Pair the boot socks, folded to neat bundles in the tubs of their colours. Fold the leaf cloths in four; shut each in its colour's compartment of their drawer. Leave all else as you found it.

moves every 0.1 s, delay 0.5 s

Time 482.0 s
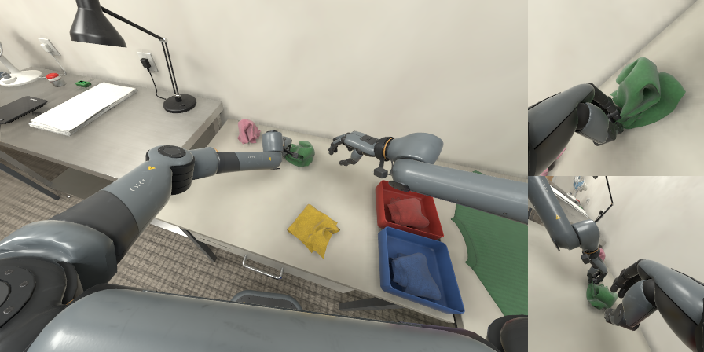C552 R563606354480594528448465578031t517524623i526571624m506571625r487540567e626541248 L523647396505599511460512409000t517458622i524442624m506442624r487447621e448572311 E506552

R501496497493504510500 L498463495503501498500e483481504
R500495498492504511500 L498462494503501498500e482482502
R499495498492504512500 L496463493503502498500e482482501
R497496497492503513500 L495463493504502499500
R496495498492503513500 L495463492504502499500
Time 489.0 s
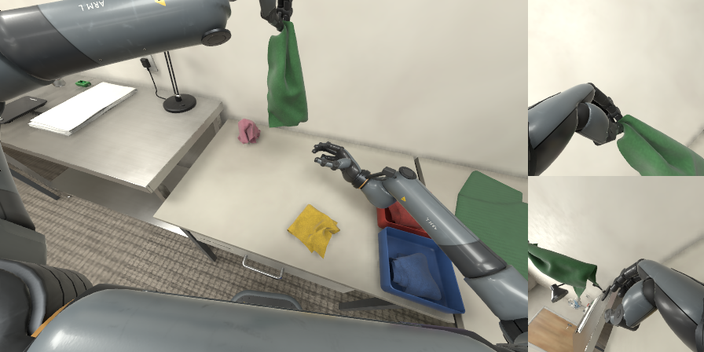C552 R544599349401488511511500599032t517523623i526572624m506572625r487540567e612592236 L508521374533583546451556433000t517458622i524443625m506442625r487449621e402521297 E506552

hold
hold
hold
hold
hold
hold
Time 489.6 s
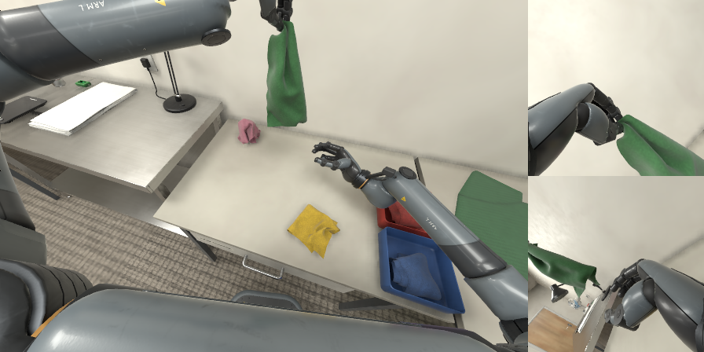C552 R544599349401488511511500599032t517523623i526572624m506572625r487540567e612592236 L508521374533583546451556433000t517458622i524443625m506442625r487449621e402521297 E506552

hold
hold
hold
hold
hold
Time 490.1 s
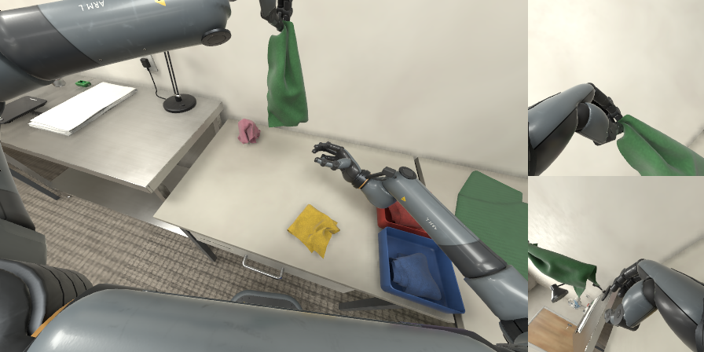C552 R544599349401488511511500599032t517523623i526572624m506572625r487540567e612592236 L508521374533583546451556433000t517458622i524443625m506442625r487449621e402521297 E506552

hold
hold
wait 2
R500500500499498503500 L502499500500498499500
R500500500497496506500e493508502 L503499499500497499500
R500500502495494509500e489513503 L505499499500495500500
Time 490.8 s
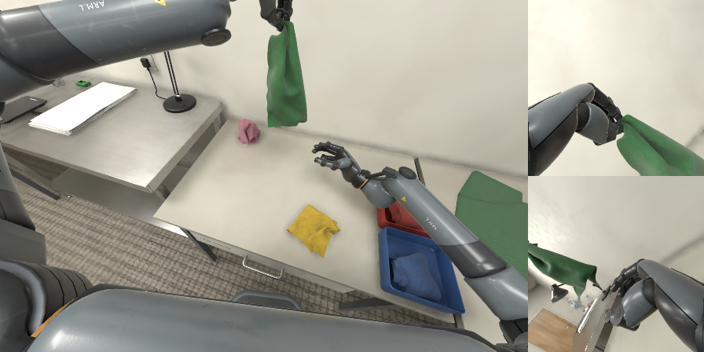C552 R544599349401488511511500599032t517523623i526572624m506572625r487540567e612592236 L508521374533583546451556433000t517458622i524443625m506442625r487449621e402521297 E506552

R500500502494493512500 L506499499500494500500
R500500502493493513500e485516505 L507499499500493500500
R500500502493493513500e483516504 L506499500500493500500
R500500502493493513500e482516505 L506499499500493500500
R499500502493493513500e482514506 L506498499501493500500
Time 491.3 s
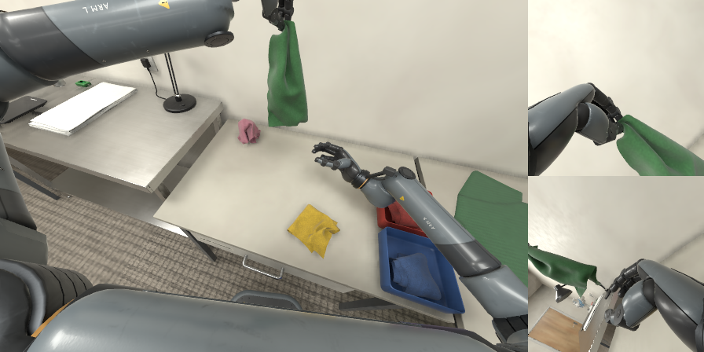C552 R544599349402482507506504600032t517523623i526572624m506572625r487540567e611593237 L509521373532582547454557432000t517458622i524443625m506442625r487449621e402522298 E506552

R499500502493493512500e482513506 L507498499501492500500
R499500502494493513500t500499500e481513506 L507499499500492500500
R499500502494492513500t500503500i500498500m500498499r500500499e481512506 L507499499500493500500
R500499502493492513500t500500501i500499500m500499500r500500499e481511506 L507498499500493500500
R499499502493493512500t500503500i500499500m500498500e482510505 L507499499500493500500
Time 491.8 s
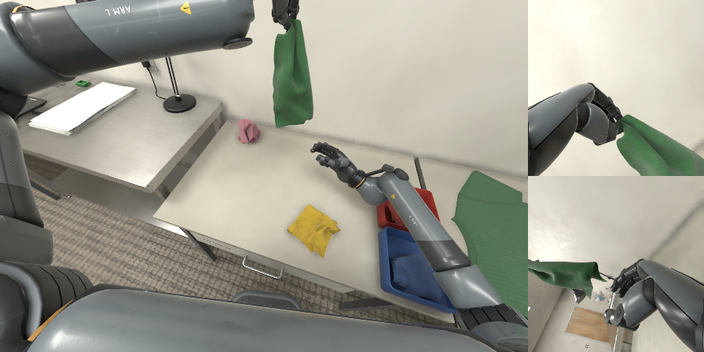C552 R544598350409460498491516598032t517523623i526572624m506572625r487540567e603601239 L512520373526582550463557426000t517458622i524443625m506442625r487449621e407520301 E506552

R499500502493493512500t500500501m500500501r500500501e482510505 L507499498500493500500
R499499501493493512500t500499500r500500501e482509504 L507498498501493500500
R499499501492494512500m500501500e484508501 L507498499501493500500
R499499501489495510500 L507498499500492500500
R499499501487496508500e495504493 L507499499500492500500
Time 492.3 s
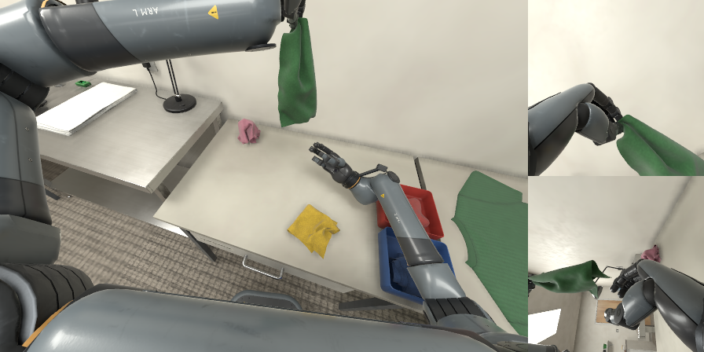C552 R544598351422438492472524593030t517524624i526571624m506570624r487540566e593608243 L516520373518582554474557422000t517458622i524443625m506442625r487449621e414519305 E506552

R498498502486497508500e493505491 L508499499500492500500
R496497502486497508500 L508499499500492500500
R496497502486497507500 L507499499500491500500
R496497503486497507500 L507498499500491500500
R496497503487497508500 L508498499500492501500
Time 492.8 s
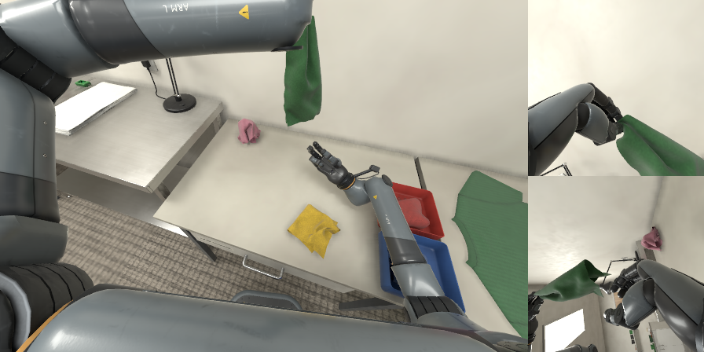C552 R544596352437423496457531584031t517523624i526570624m506571625r487540567e585612244 L519519372511582556485557419000t517458622i524443625m506442625r487449621e422516307 E506552

R495498503486497508500e501500494 L508498499500492501500
R495497503486496507500e498501494 L508499499500492500500
R495496503487496507500 L508499499500492500500
R495496503488497507500 L507498499500493500500
R495497503489498506500 L507499499501494500500
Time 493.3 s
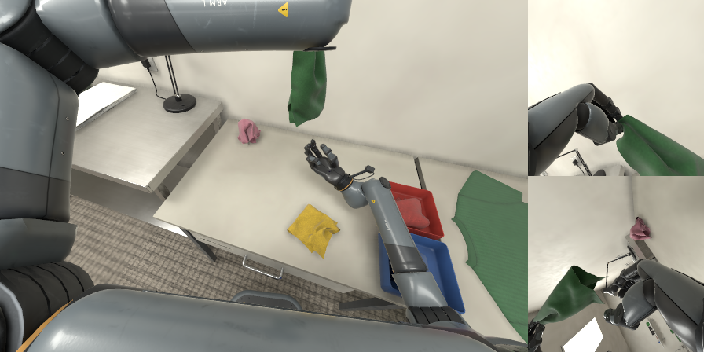C552 R542595354449415514446545572031t517523624i526570624m506571625r487540567e585613239 L523518372502582557498557418000t517458622i524443624m506442625r487449621e432514310 E506552

R496497503491498504500 L505499499501495500500
R498498502494499503500 L503499499500496500500
R498499501497499502500 L502500499
hold
hold
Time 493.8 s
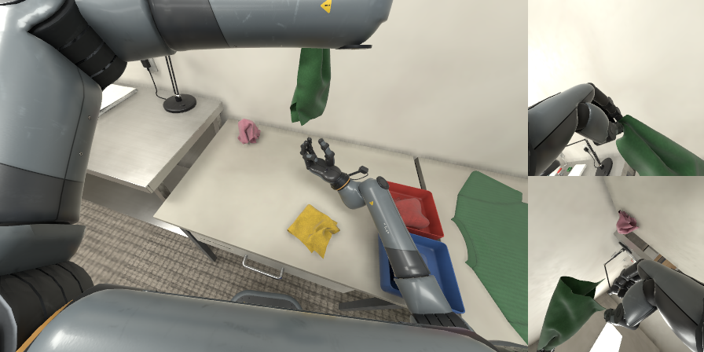C552 R540593356459415532435552556031t517523624i526570624m506571625r487540567e586613237 L527518372494582557509557418000t517458622i524443624m506442625r487449621e443512310 E506552

hold
hold
hold
hold
hold
